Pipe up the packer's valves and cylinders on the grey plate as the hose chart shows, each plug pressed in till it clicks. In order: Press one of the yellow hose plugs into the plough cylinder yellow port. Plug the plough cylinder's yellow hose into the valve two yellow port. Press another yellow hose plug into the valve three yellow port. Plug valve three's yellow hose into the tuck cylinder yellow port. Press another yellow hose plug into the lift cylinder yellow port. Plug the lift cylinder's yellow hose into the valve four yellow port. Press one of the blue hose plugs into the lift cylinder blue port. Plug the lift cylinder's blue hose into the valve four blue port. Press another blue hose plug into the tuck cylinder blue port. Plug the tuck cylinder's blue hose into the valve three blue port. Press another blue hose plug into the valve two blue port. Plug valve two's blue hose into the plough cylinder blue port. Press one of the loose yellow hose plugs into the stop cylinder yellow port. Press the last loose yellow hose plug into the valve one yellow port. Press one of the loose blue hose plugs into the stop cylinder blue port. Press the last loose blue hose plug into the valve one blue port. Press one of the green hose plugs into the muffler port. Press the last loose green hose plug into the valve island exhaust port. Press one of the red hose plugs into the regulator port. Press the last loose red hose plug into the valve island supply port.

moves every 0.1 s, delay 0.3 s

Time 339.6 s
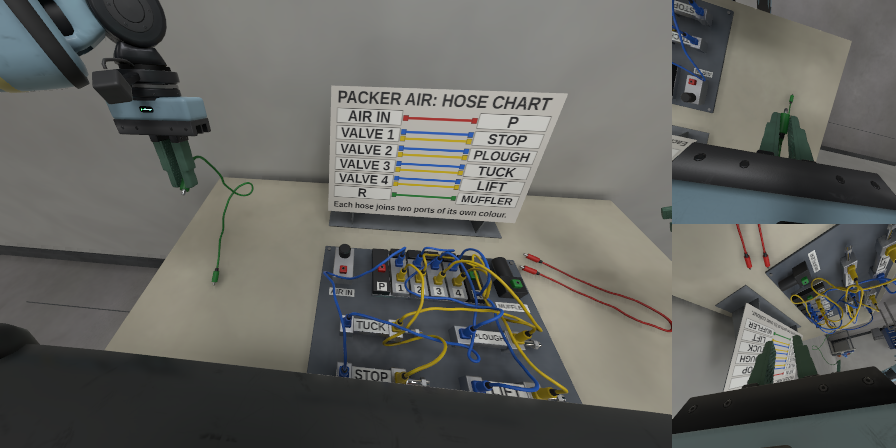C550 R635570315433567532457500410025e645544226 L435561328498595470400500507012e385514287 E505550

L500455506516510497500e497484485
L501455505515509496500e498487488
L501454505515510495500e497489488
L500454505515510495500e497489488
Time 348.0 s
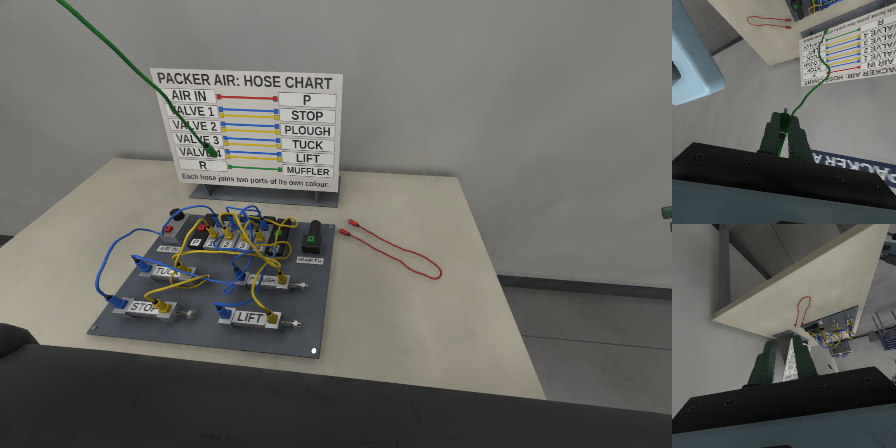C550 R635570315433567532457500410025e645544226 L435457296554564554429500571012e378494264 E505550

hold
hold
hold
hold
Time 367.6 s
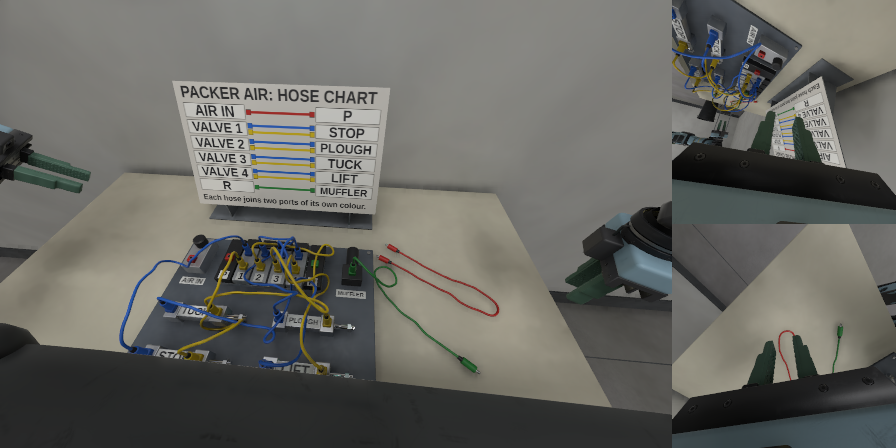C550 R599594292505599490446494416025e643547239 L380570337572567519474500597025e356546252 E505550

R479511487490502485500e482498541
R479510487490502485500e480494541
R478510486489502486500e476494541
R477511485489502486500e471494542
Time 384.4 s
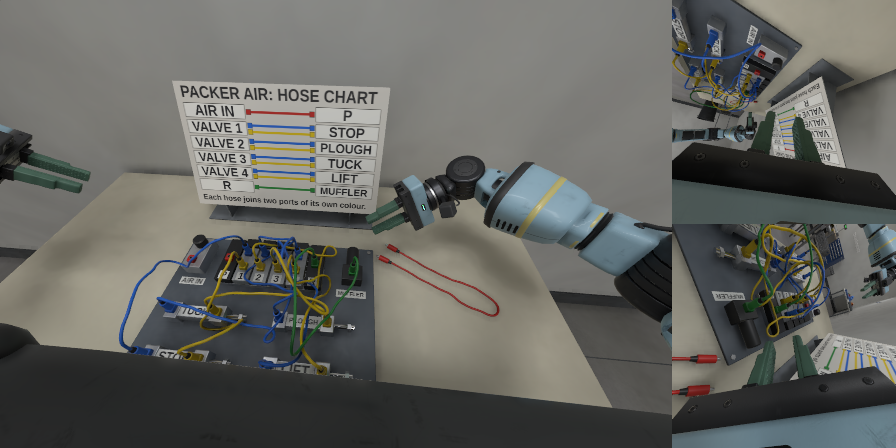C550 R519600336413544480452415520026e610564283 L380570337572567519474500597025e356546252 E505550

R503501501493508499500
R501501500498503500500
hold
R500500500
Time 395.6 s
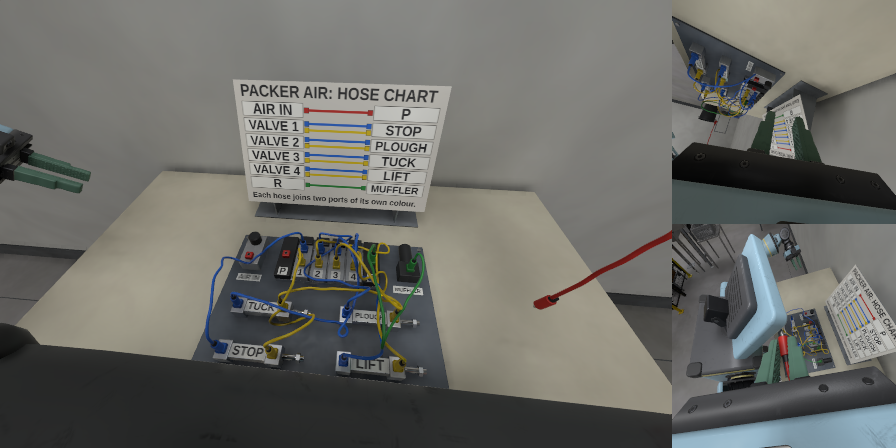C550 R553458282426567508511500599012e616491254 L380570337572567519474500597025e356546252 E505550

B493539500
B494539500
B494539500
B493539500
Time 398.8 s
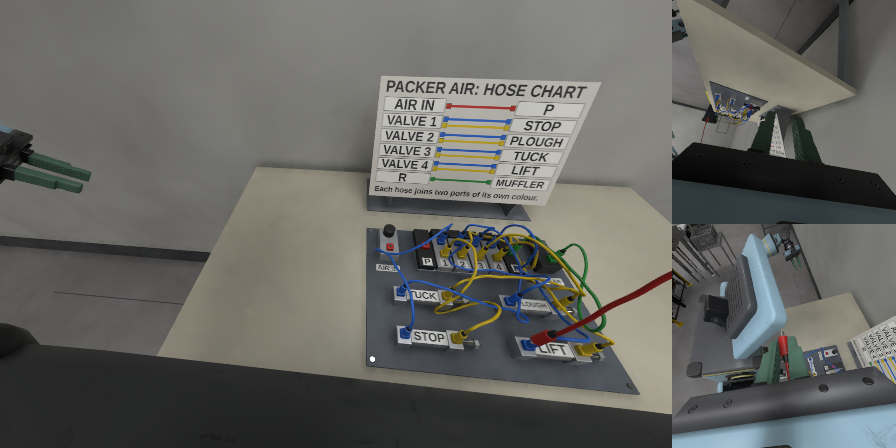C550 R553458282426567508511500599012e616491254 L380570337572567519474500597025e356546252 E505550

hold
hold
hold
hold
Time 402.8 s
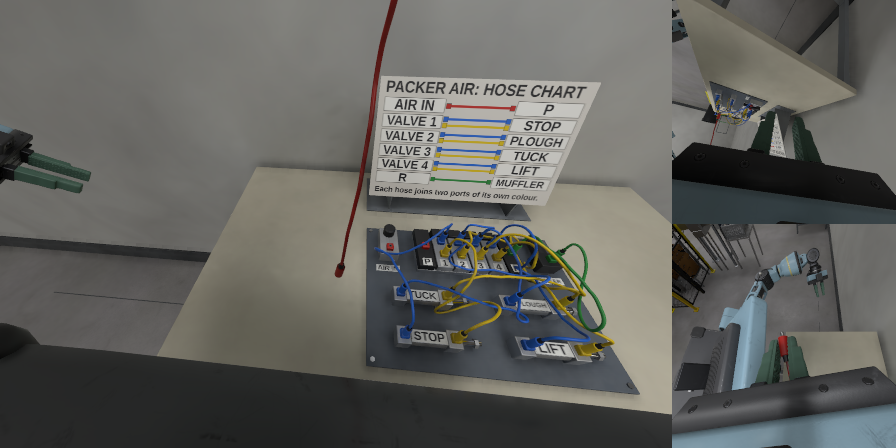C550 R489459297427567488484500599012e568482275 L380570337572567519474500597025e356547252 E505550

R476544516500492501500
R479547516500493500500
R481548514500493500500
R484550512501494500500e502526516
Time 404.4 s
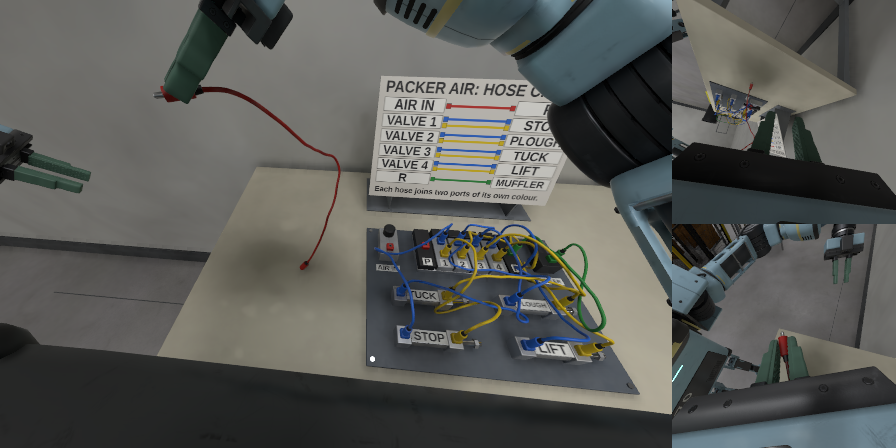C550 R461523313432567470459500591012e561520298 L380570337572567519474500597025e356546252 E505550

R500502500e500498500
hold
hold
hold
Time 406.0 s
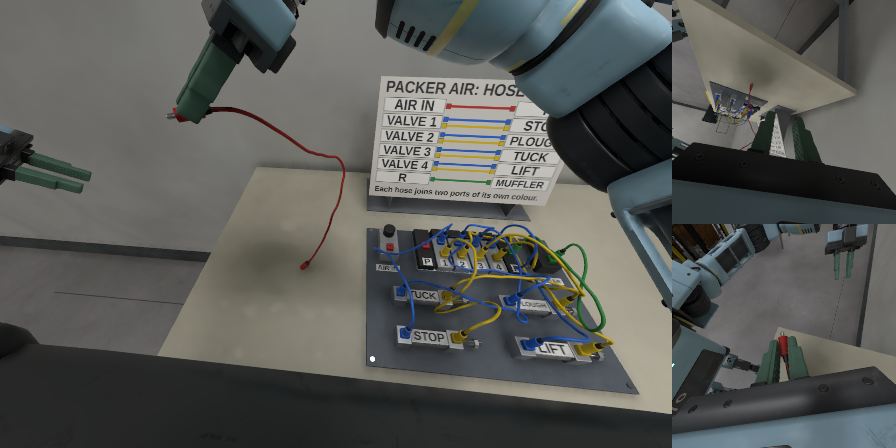C550 R461527313432567470459500591012e562520298 L380570337572567519474500597025e356547252 E505550

hold
R508506502501500497500
R516513505502499494500
R524519507504498491500
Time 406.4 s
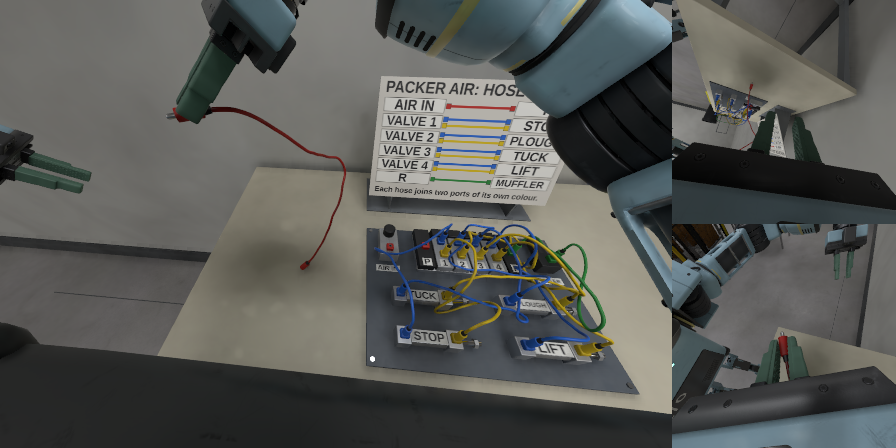C550 R461527313432567470459500591012e562520298 L380570337572567519474500597025e356547252 E505550

R530524509506498488500
R533526509507497485500
R533526509508497484500
R531525509508497483500
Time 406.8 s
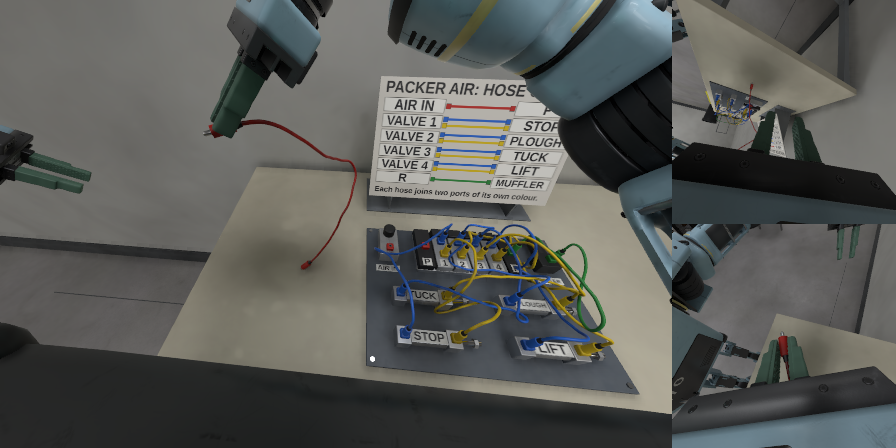C550 R469533315440575472458500591012e565521298 L380570337572567519474500597025e356547252 E505550

R530524509508496483500
R529523508509496483500e505490496
R527523508510497484500
R526522507509497484500
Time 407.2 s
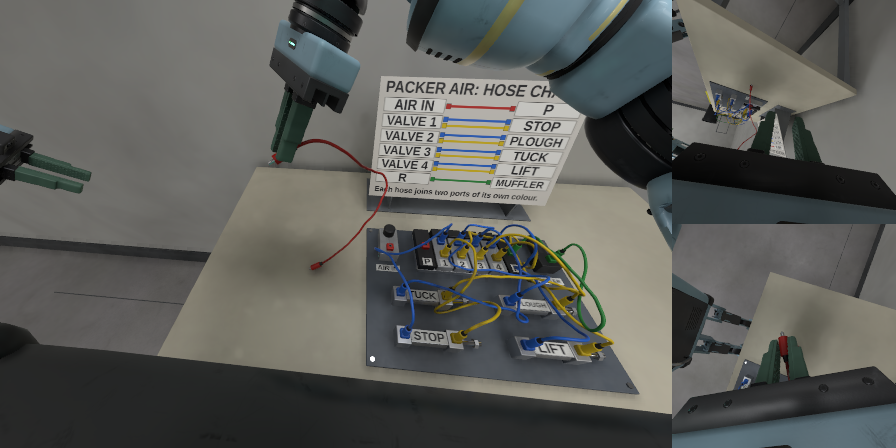C550 R483545320461590480454500589012e570519298 L380570337572567519474500597025e356547252 E505550

R524522505509497484500
R522522504510497484500
R522523503510497484500
R521524502510497484500
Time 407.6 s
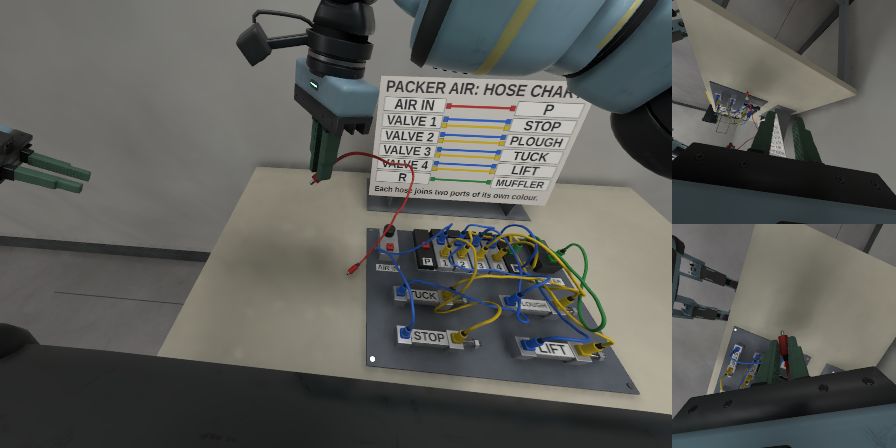C550 R495555323485598491449500586013e572516296 L380570337572567519474500597025e356547252 E505550

R519525501510497485500
R517526500510496485500e496496499
R517527500510496485500e493495499
R517527499511497485500
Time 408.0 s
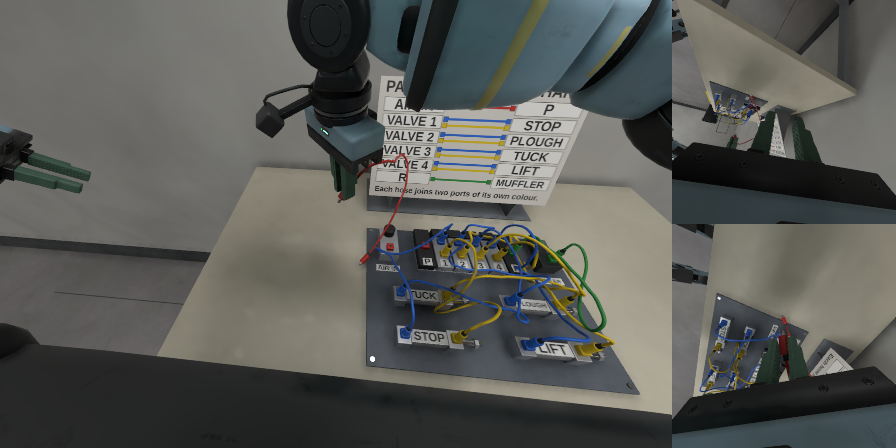C550 R504565324509599507445499583013e572514296 L380570337572567519474500597025e356546252 E505550

R517528499511497485500
R518529500511497485500
R520532501511497486500
R523536504511497486500
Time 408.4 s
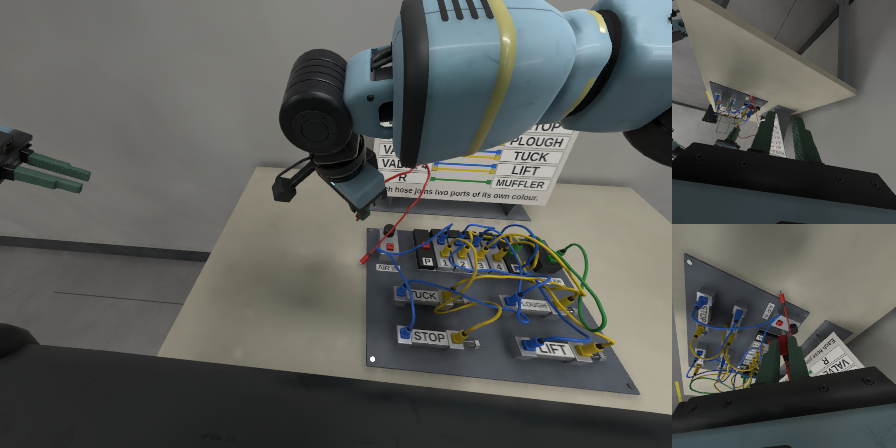C550 R513579324533591526440499580013e569513295 L380570337572567519474500597025e356546252 E505550

R525539508511497487500
R524537511507498492500e497514504
R522532513503499497500
R518526513
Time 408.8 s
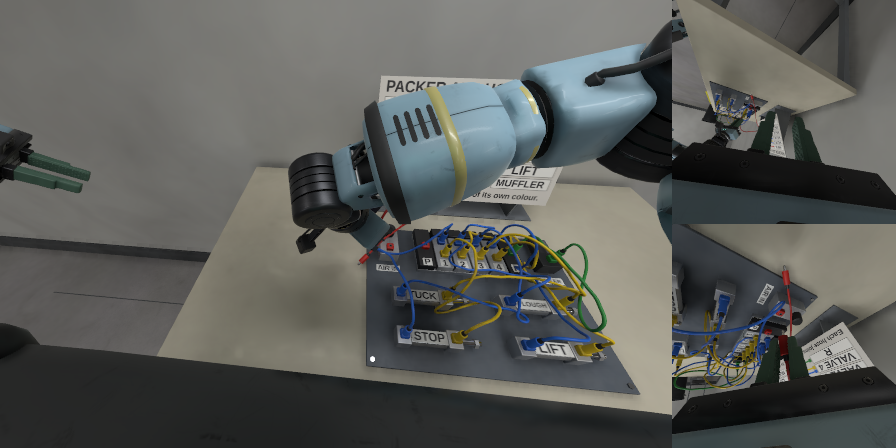C550 R521592325548578540436499577013e566516297 L380570337572567519474500597025e356546252 E505550

R515523511
R511516510
R508511508
R505508505
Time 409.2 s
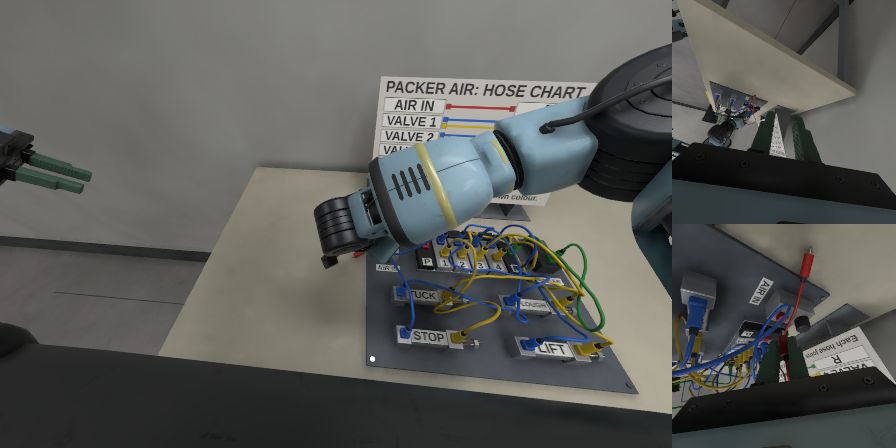C550 R531607332551574544435499576013e568525299 L380570337572567519474500597025e356547252 E505550

R503505503
R502502502
hold
R500500500
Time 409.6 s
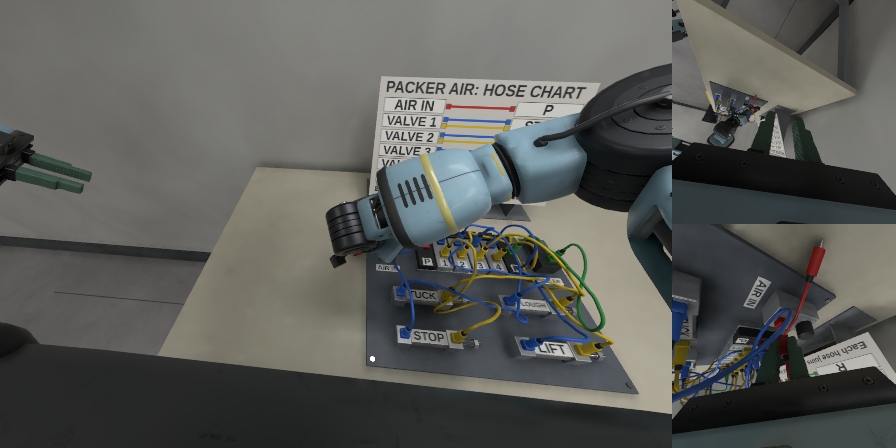C550 R534611334551574544435499576013e569527300 L380570337572567519474500597025e356547252 E505550

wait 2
R500502500
R499504500
R499505501
R499506500
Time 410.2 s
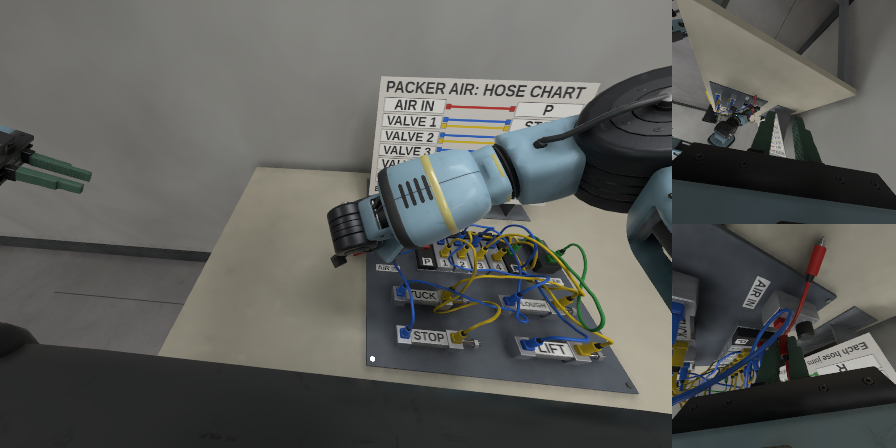C550 R534611334551574544435499576013e569528300 L380570337572567519474500597025e356547252 E505550

R500509500
R500511500
R500513500
R500514500
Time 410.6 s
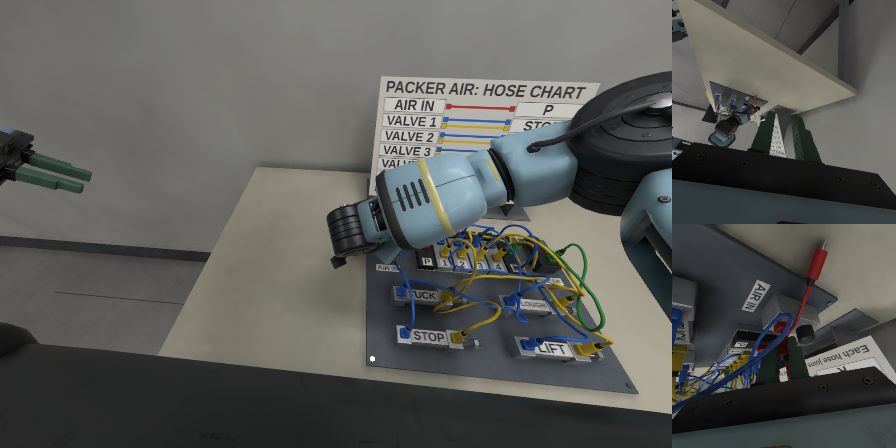C550 R534613335551573545435499576013e568530300 L380570338572567519474500597025e356547252 E505550

R500512500
Re504509501
R500508500
R500504500e510506500
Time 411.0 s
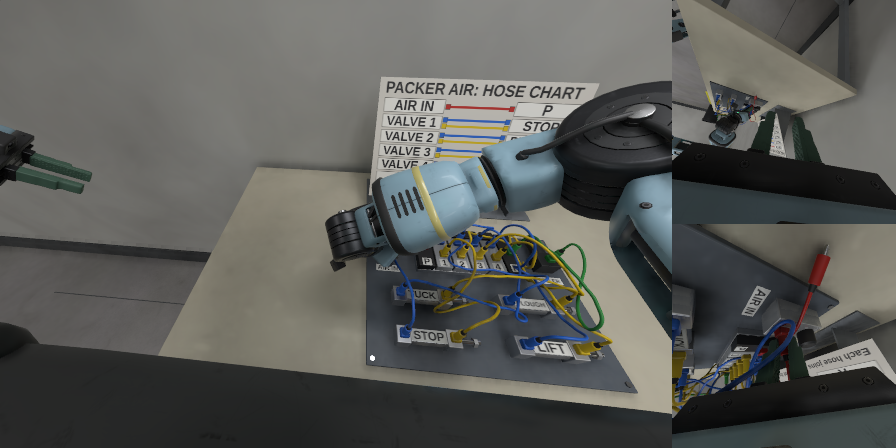C550 R534615335552572546436498576013e568531301 L380570338572567519474500597025e356547253 E505550

R500502500e509506500
R500500500
hold
hold
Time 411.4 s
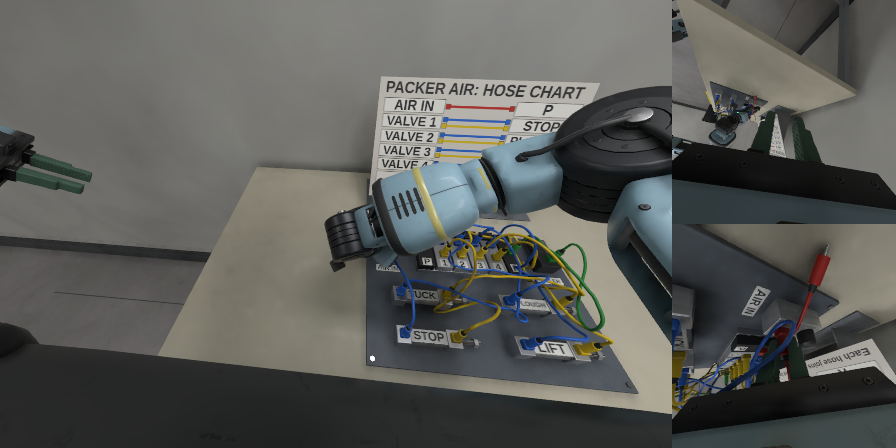C550 R534615335552572545435499576013e569533301 L380570338572567519474500597025e356547252 E505550

R499507500
R500513500
R500515500
R500514500
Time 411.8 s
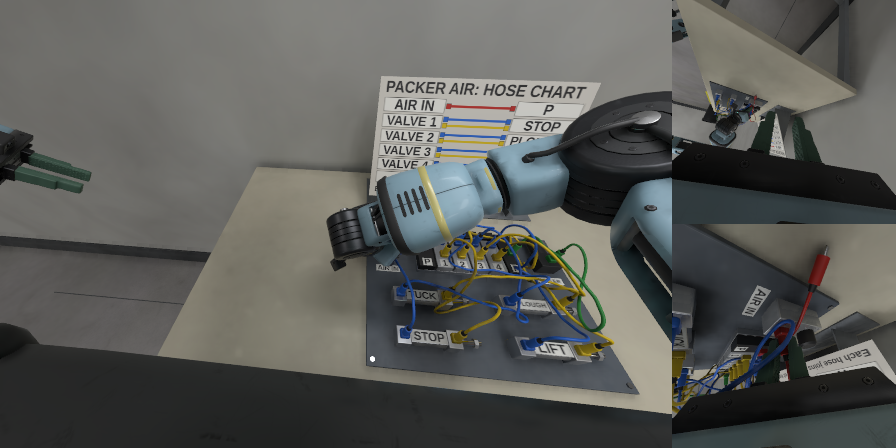C550 R534615335551574545435499576013e570533300 L380570337572567519474500597025e356547252 E505550

R500508500
R500502500497499503516
R500501500
hold
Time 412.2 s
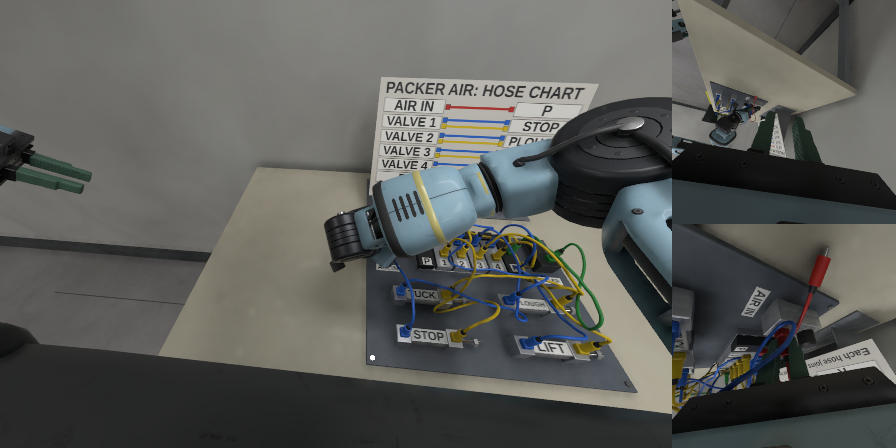C550 R534615335553571546436498577013e569534301 L380570338572567519474500597025e356547253 E505550

hold
R499499499
R496493496
R491486492
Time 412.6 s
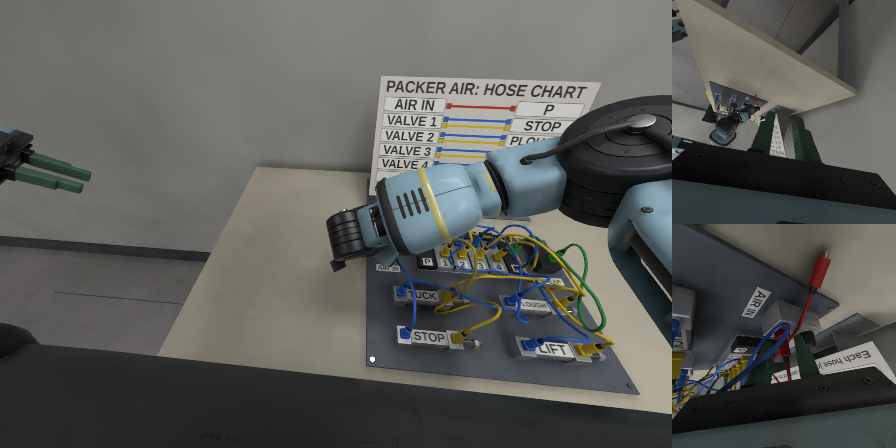C550 R534615335551574545435499576029e570534300 L380570337572567519474500597025e356547252 E505550

R484478486e489486499
R480471482e486481498
R477465480499501500500e487480497
R479461480499502502500e491480496
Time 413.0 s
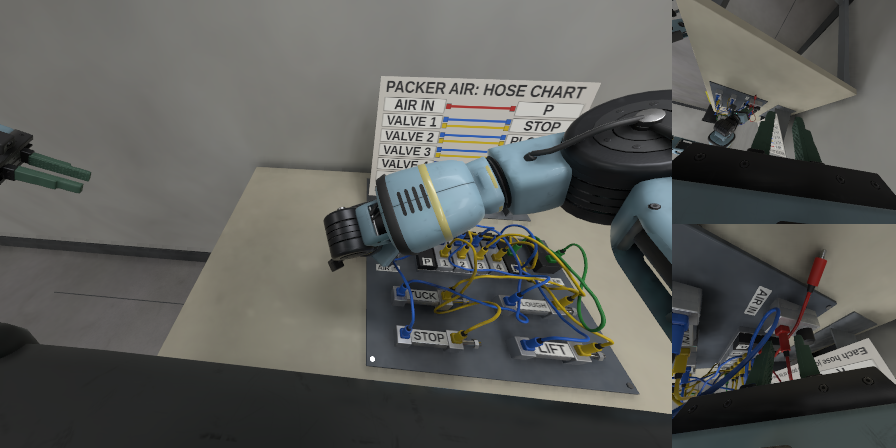C550 R532612333550574545435499576029e570532300 L380570337572567519474500597025e356547252 E505550

R491459483499504504500e504477494
R506460488498506506497e521476492
R526469493497507508507
R543483495496508509500
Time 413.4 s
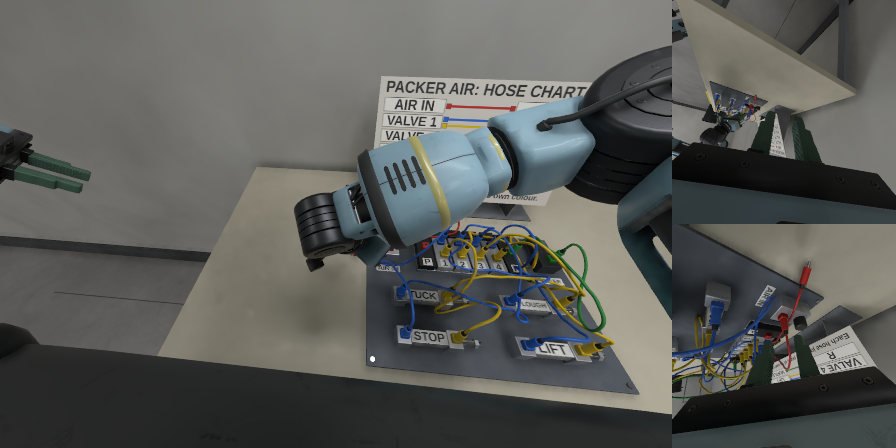C550 R522597324550575544436498577029e565523299 L380570337572567519474500597025e356546252 E505550

R551493497496508510500
R552495497496509511500
R551496496496510511500e561504472
R550496495496510511500e557505467
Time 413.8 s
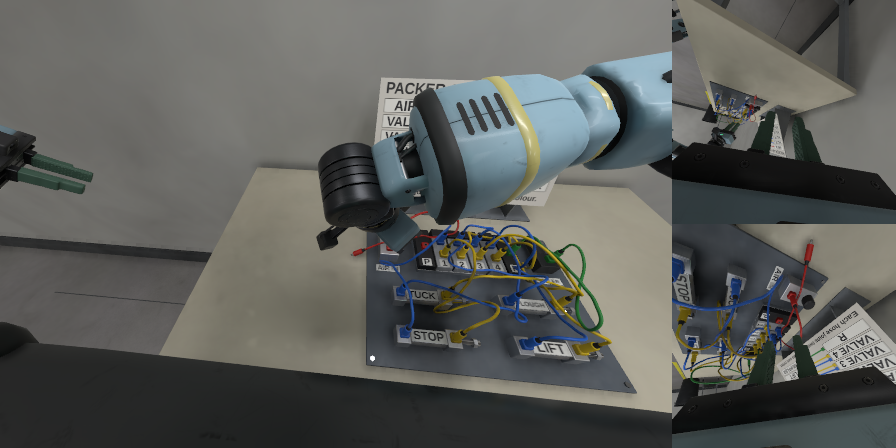C550 R532585321545582536444494583026e581517295 L380571338572567519474500597025e356547253 E505550

R549495495496510512500e554506462
R549495496496510512500
R549495496496510512500
R549496496496510512500
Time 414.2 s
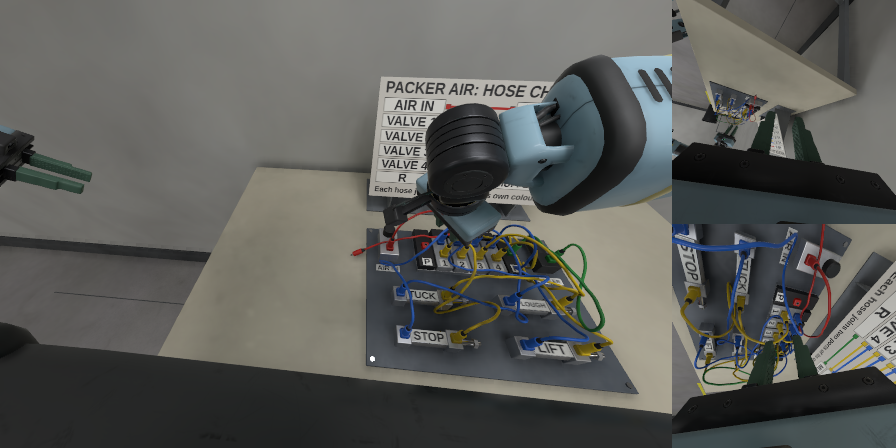C550 R557582318532592524460491591026e614518278 L380570337572567519474500597025e356547252 E505550

R549495497496510512500
R550494497495511513500
R549494497496510512500e521510462
R548495496496509511500
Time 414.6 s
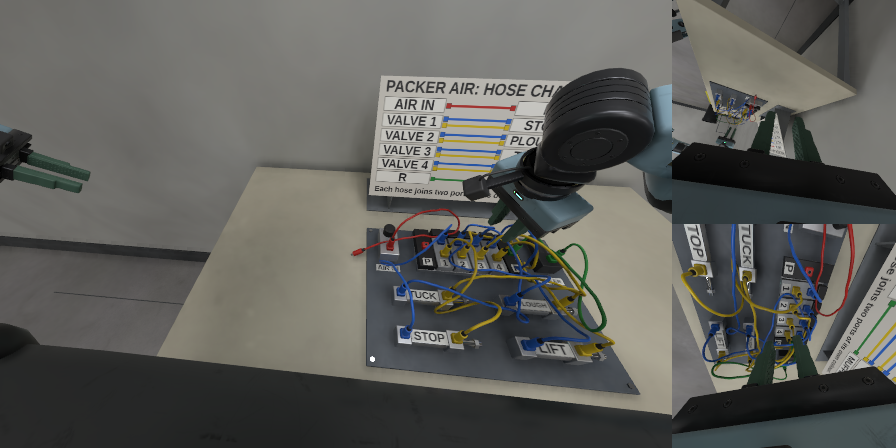C550 R576579317519597515474490596026e629523264 L380570337572567519474500597025e356546252 E505550

R548495496496509511500
R549496496496509510500
R551495497497508509500
R549495497497507508500
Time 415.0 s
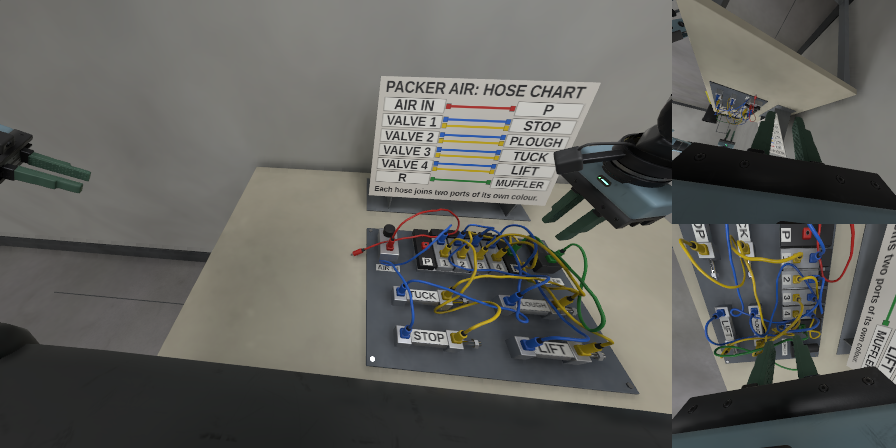C550 R598577316502600507490493599026e639529247 L380570337572567519474500597025e356547252 E505550

R545495497498506506500
R539495498498504505500
R532496499499503503500
R525497500
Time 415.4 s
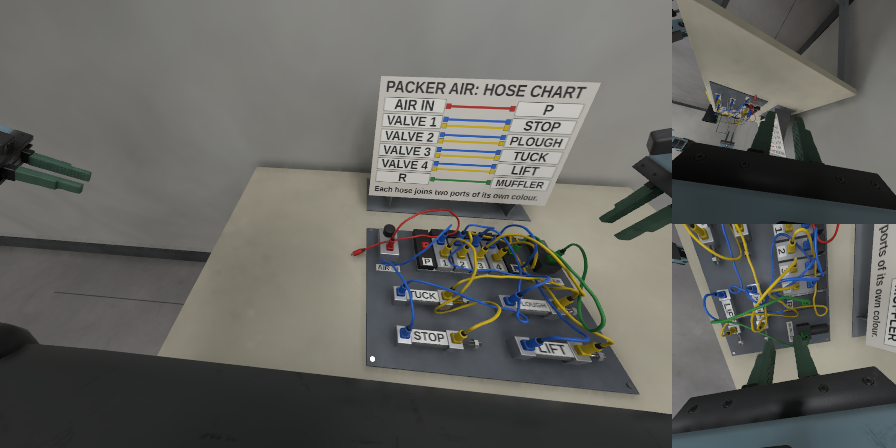C550 R620575314488599502503498600026e642534238 L380570337572567519474500597025e356547252 E505550

R518498500
R511499500499500500500
R505499500
hold
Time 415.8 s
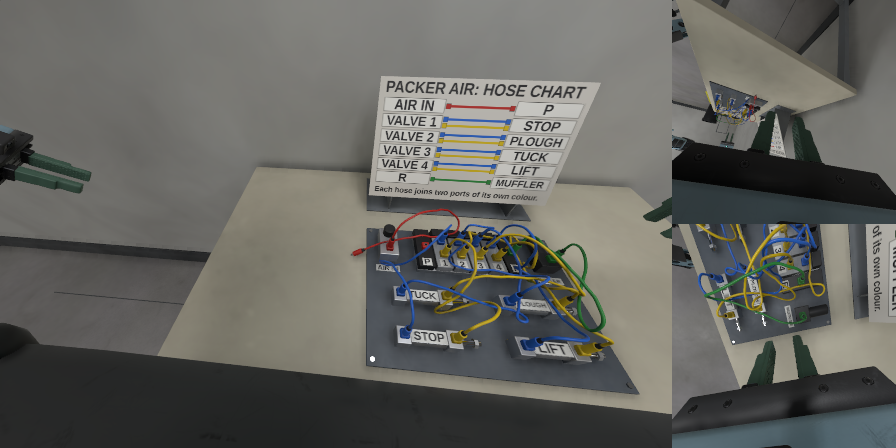C550 R635573313482598502508500600026e643535237 L380570337572567519474500597025e356547252 E505550

R500500500
hold
hold
B500497500
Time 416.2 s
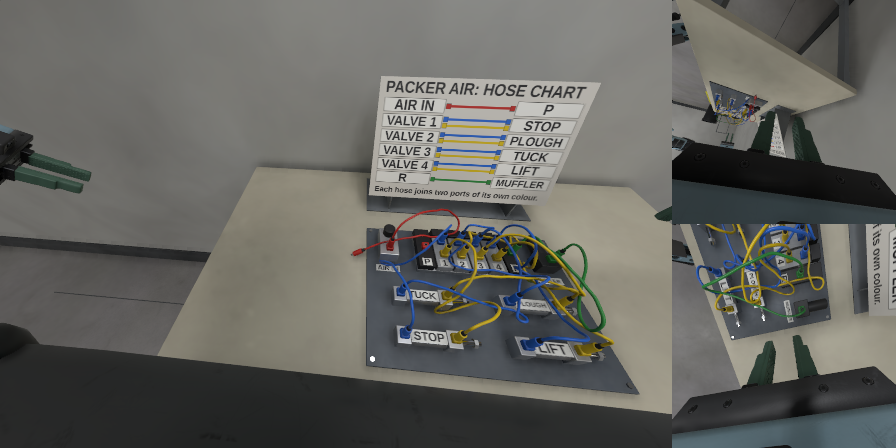C550 R638573313482598501508501600026e643534238 L380570337572567519474500597025e356547252 E505550

B500493500
B500488500
B500484500
B500479500
B500475500
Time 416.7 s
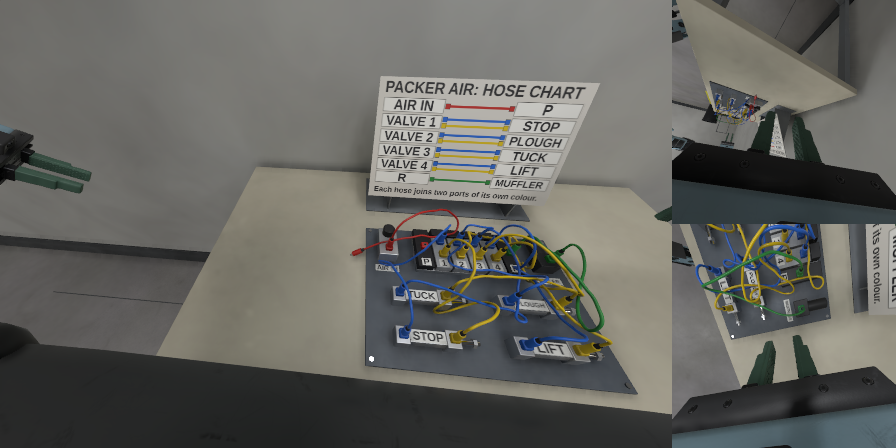C550 R638572313483598501508500600026e643535237 L380570337572567519474500597025e357547252 E505550

B500471500
B500469500
B500467500
B500465500
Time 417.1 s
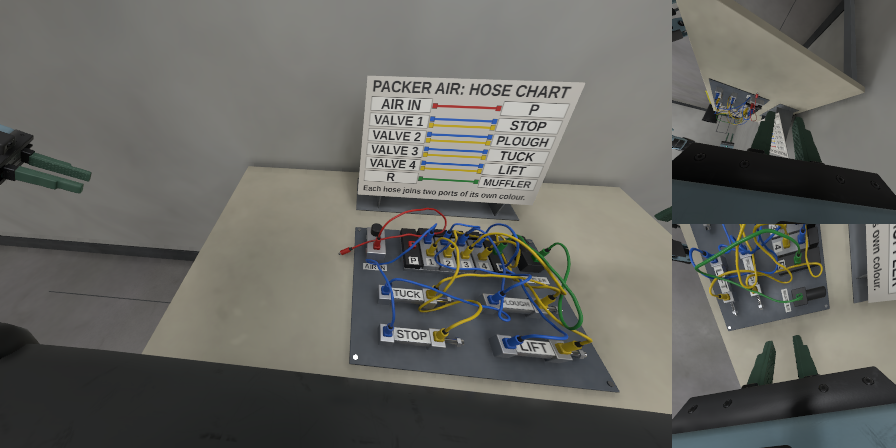C550 R638573313482598501508500600026e645535237 L380570337572567519474500597025e358547252 E505550

B500464500
B500463500
B500464500
B500464500
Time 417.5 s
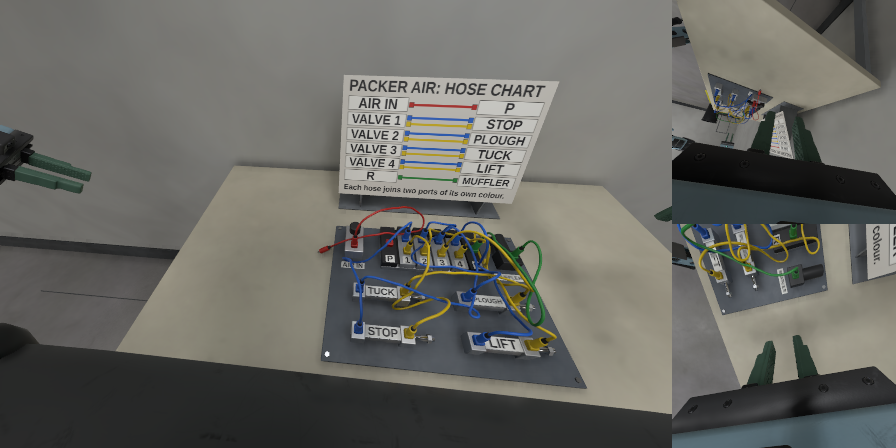C550 R638573313482598501508500600026e645535237 L380570337572567519474500597025e359547252 E505550

B500466500
B500468500
B500471501
B500475501
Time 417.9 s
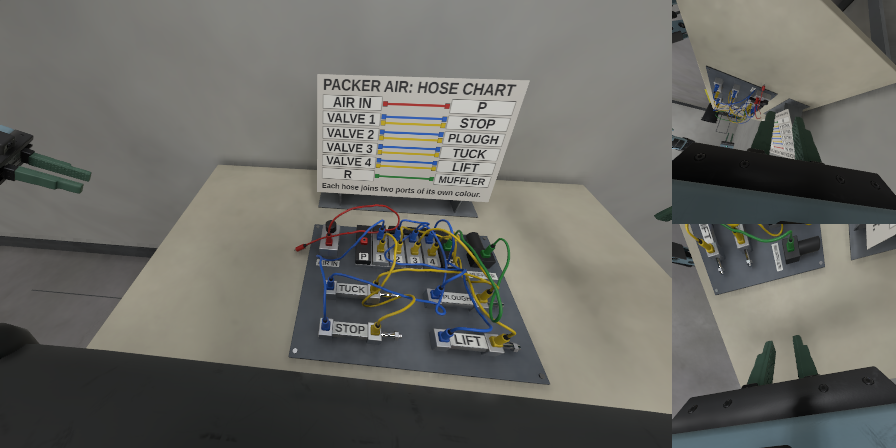C550 R638573313482598501508500600026e643535238 L380570337572567519474500597025e356547252 E505550

B500479500
B500482499
B501487500
B501492500
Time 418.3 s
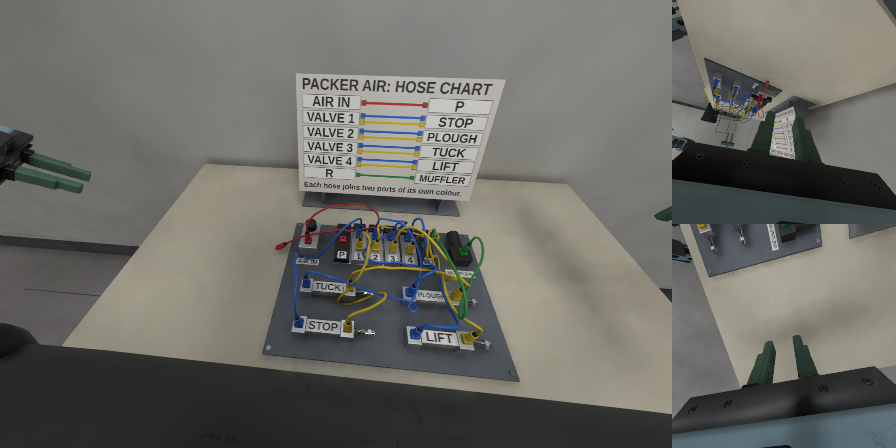C550 R638573313482598501508500600026e642535238 L380570337572567519474500597025e356547252 E505550

hold
hold
hold
hold
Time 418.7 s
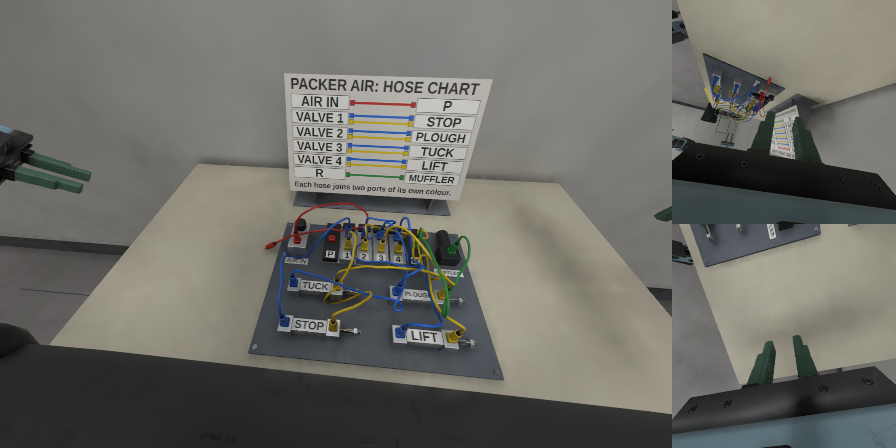C550 R638573313482598501508501600026e642535238 L380570337572567519474500597025e356547252 E505550

hold
L509504501499500502500
L517510501499500504500
L526516501498499507500
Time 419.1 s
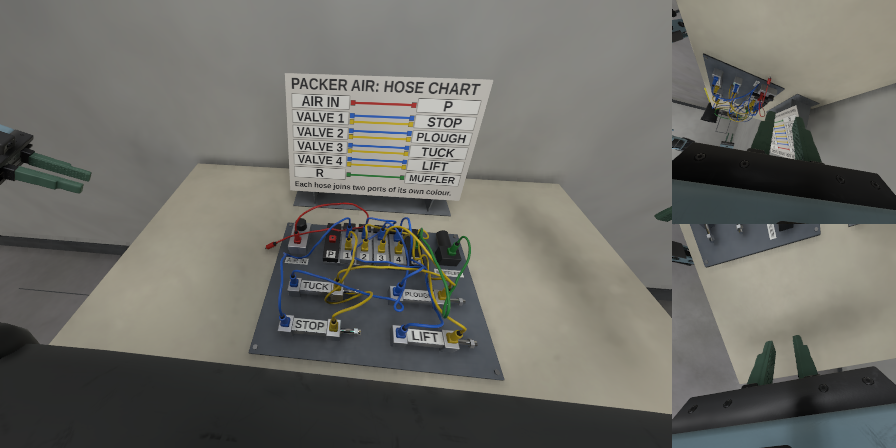C550 R638573313482598501508500600026e643535238 L380570337572567519474500597025e356547252 E505550

L533519502497499510500
L539522502496499513500
L542525501495499516500
L541525501495498517500
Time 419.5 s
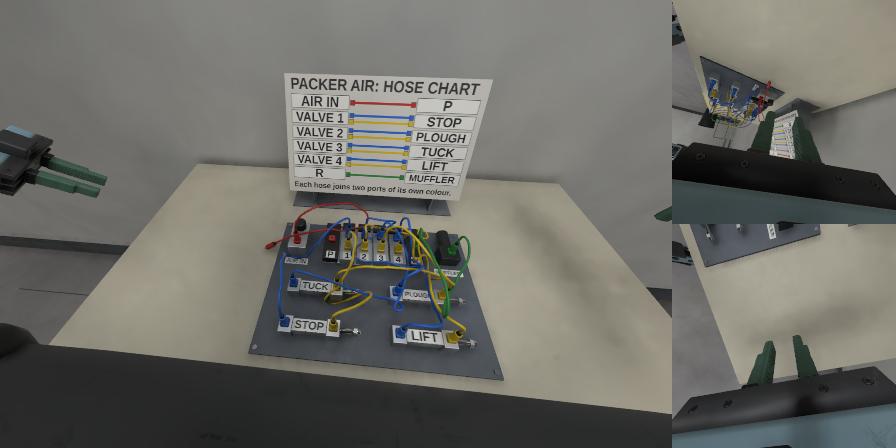C550 R638573313482598501508501600026e643535238 L387574338568571518474500596025e356547252 E505550

L538523501495498517500
L536521501494499518500
L535521501494499518500e518510535
L536521502495498518500
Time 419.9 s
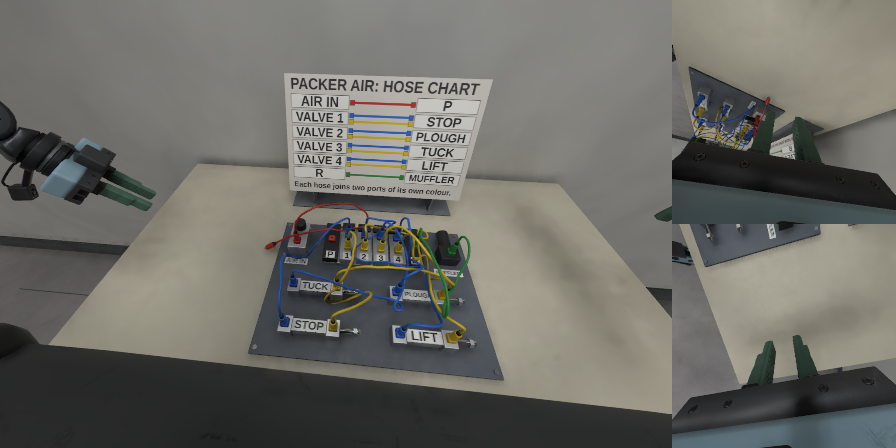C550 R638573313482598501508501600026e643535238 L405585339549586514472501596025e358550257 E505550

L535520502495498518500
L536521501494499517500
L538522501494499517500
L540523502495499518500
